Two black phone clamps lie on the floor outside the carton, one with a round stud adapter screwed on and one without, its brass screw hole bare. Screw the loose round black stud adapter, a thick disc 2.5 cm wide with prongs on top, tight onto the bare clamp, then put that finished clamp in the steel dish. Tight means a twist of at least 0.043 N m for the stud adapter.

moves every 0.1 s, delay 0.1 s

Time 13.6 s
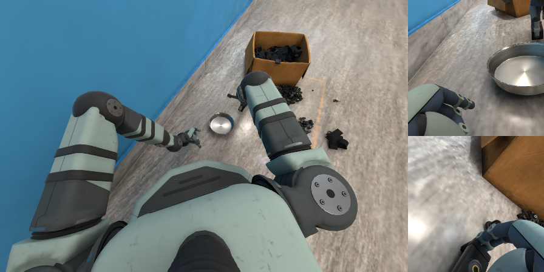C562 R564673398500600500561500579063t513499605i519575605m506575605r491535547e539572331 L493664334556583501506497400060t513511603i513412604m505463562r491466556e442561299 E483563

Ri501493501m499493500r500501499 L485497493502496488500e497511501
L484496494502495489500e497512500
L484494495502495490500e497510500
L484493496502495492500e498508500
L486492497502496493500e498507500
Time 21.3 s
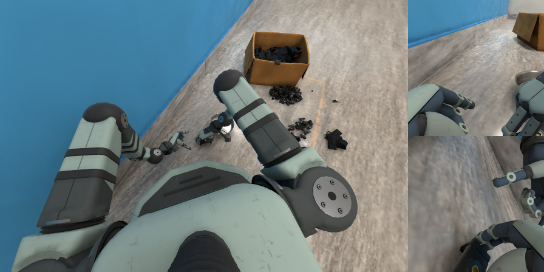C562 R502674334500600500402500480068t513496605i520577605m506577605r491536546e518566325 L480661330576563515519500402060t513511603i513412604m505463562r491466556e440569300 E483563

Rt500492498i500510500m500511500r500499504
Rt500494499m500509500r500499505
Rr500500505
Rt500501501r500499505
hold
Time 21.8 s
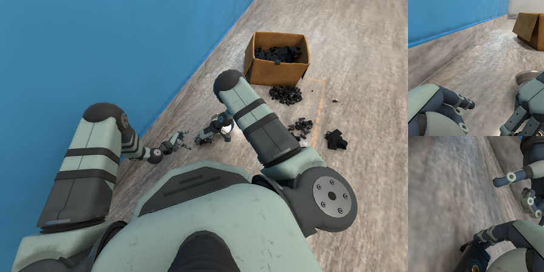C562 R502674334500600500402500480081t513490603i520587605m506587605r491535552e518566325 L480661330576563515519500402060t513511603i513412604m505463562r491466556e440569300 E483563

R500493500r500499503
R500480500
R500472500500501500500
R501474501500504500500
R503478503500507500500e505479499
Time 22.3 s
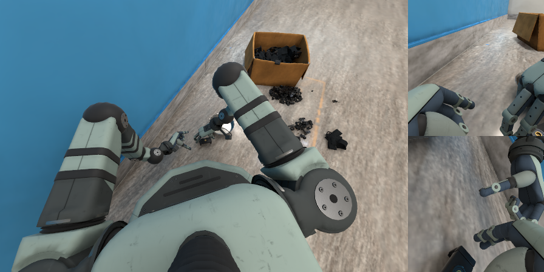C562 R502666334500600500402500481081t513491604i520587605m506587605r491534555e517560324 L480661330576563515519500402060t513511603i513412604m505463562r491466556e440569300 E483563

R507480506500510500500
R511482510500512500500
R514485513500514500500
R517489516500514500500
R518494517500515500500
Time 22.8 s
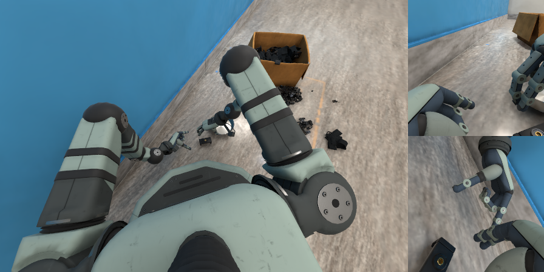C562 R508657340500600500400500504081t513491604i520587605m506587605r491534555e523549324 L480661330576563515519500402060t513511603i513412604m505463562r491466556e440569300 E483563

R519497518500515500500
R520499518501516501500
R521499520501516501500
R524500521501516501500
R526499523501517500500
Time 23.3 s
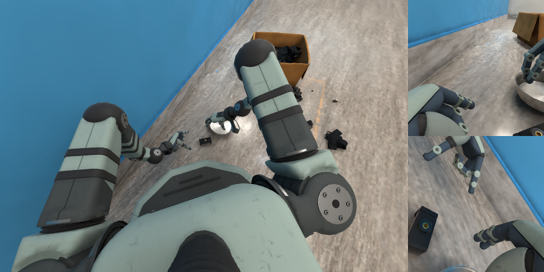C562 R519656350499600501405498532081t513491604i520587605m506587605r491534555e532549327 L480661330576563515519500402060t513511603i513412604m505463562r491466556e440569300 E483563

R527500523501518500500
R527499525501517501500
R529500527501517501500
R531500528501518500500
R532499528501518500500
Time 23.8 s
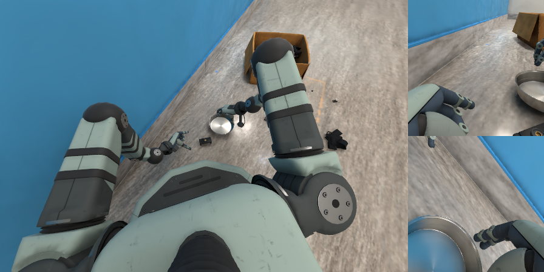C562 R534656364498600503420497560081t513492604i520587605m506587605r491534555e542549329 L480661330576563515519500402060t513511603i513412604m505463562r491466556e440569300 E483563

R532499529501518501500
R532499529501518501500
R531499529501518500500
R530499529502518500500
R529499529502518501500
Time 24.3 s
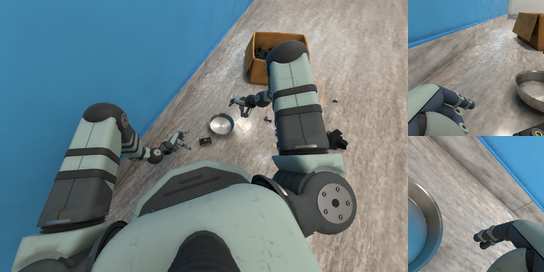C562 R550656379498600504444495582081t513491604i520587605m506587605r491534555e551552330 L480661330576563515519500402060t513511603i513412604m505463562r491466556e440569300 E483563

R528500528501518501500
R528500527501517500500
R527499526501517500500
R525498525501517500500
R523499524501516500500
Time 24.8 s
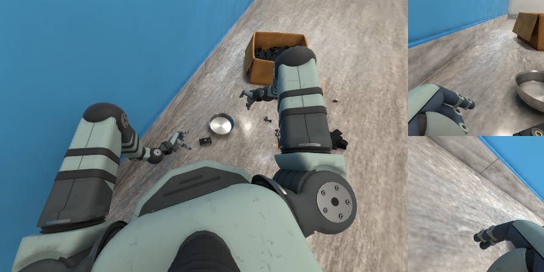C562 R563657392498600506469494595081t513491604i520587605m506587605r491534555e556555331 L480661330576563515519500402060t513511603i513412604m505463562r491466556e440569300 E483563

R521500522501516500500
R520500521502516500500
R517500519502515500500
R515502518502514500500
R513504517501514500500
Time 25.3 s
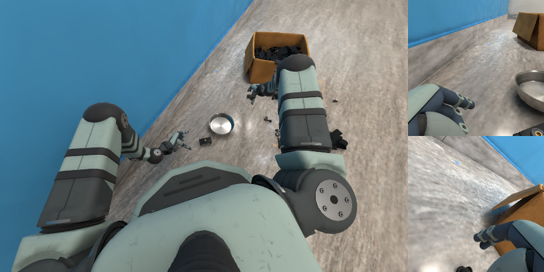C562 R574658405500600508499492600081t513491604i520587605m506587605r491534555e560561331 L480661330576563515519500402060t513511603i513412604m505463562r491466556e440569300 E483563

R512507516501513500500
R511508515501513499500
R510509514502512499500
R508509513502511500500
R508509512501511500500
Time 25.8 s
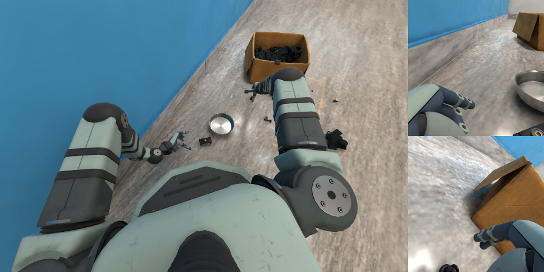C562 R579662412502599510520490598081t513491604i520587605m506587605r491534555e560569331 L480661330576563515519500402060t513511603i513412604m505463562r491466556e440569300 E483563

R506506509501509499500
R503502504
hold
R500498500
hold
R500500500t500507501i500496500m499497500 L501501500500500499500t500497501i500504501
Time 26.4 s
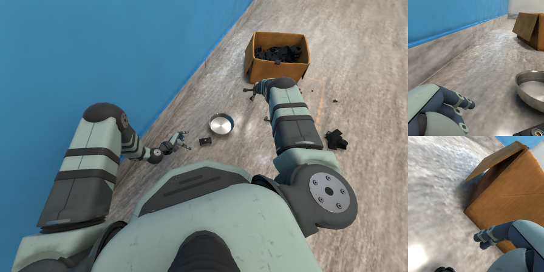C562 R581664415504599510529489595081t513491604i520587605m506587605r491534555e560576331 L480661330576563515519500402060t513511603i513412604m505463562r491466556e440569300 E483563

R500502500t500510501i500493500m499493500 L503505500501499498500t500493501i500507501e494510499
R500504500t500512501i500490500m500490500 L506508500501499497500t500490501i500509500
R500504500t500512500i500490500m500489500 L508510501501500496500t500489500i500508499e491518498
R500504500t500511500i500490500m500489500 L509511502501500496500t500490500
R500505500t500511500i500489500m500489500 L509511502501500496500t500490500i500506499
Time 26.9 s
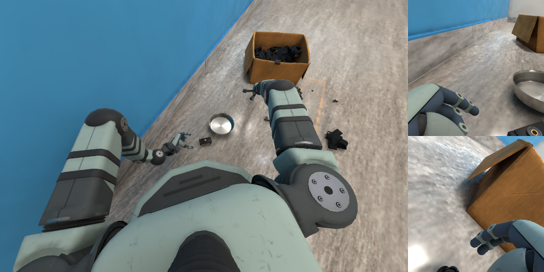C562 R581667415504599510529489595053t513508605i520573605m505574605r491534555e560579331 L483665331579559516520500402040t513497604i513426605m505463562r491466556e437576299 E483563

R500504500t500505500i500493500m500489500 L511509502501500496500t500494500
R500506500t500504500i500495500m500495500 L512510502501500495500t500495500i500504500
R500506500t500499500i500499500m500500499 L512510502501500495500t500492500i500509500m500500499r500500499
R500506500499500501500t500505499i500497499m500499499 L511509502501499496500t500501500i500502500m499500500r500501500
R500505500t500500499i500499500m500498500 L511508502501499497500t500498500i500503500m499500500
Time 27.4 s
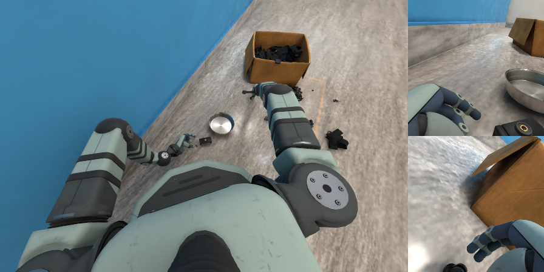C562 R581669415503599510529490595039t513514605i520565605m505566605r491534555e561583330 L489669332584552517520500402026t513488605i513435605m505463562r491466555e438584297 E483563

R500505500500500500500t500501499i500499500m500499500 L511507502501500497500t500502500i500497500m500500501
R500504500t500506499i500497500m500497500r500500499 L511506502
R500504500t500500501i500500501m500500501r501500500 L510504502500500498500r500499500
R500502500t500505500i500498500m500497500 L508503502
Rt500498501i500501500m500500501
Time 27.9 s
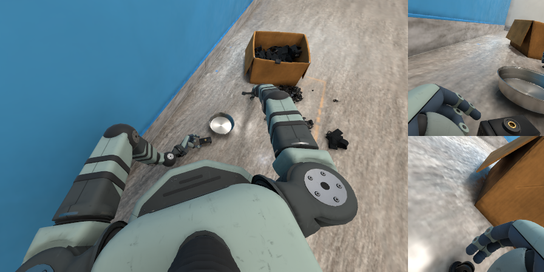C562 R581672416503599510529490595033t513517604i520563606m505563605r492534555e561588328 L494672333586548518520499402029t513490605i513432605m505463563r491466556e440589297 E483563

Rt500498500
Ri500501500m500501500
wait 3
L500498500
R499498499
hold
